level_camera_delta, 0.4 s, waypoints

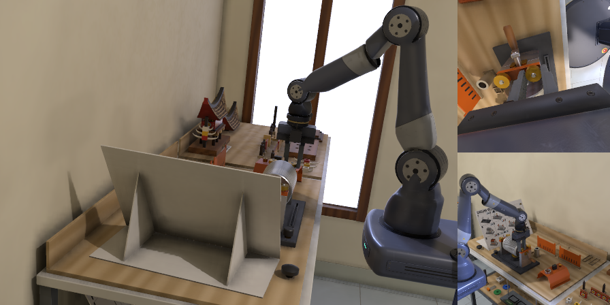R 237 473 1541, 0 100 1, 98 0 -18, 27. Base. Camera 634, 3 28 96, 100 -9 0

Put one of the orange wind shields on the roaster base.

R500494500500501500514 B500500500
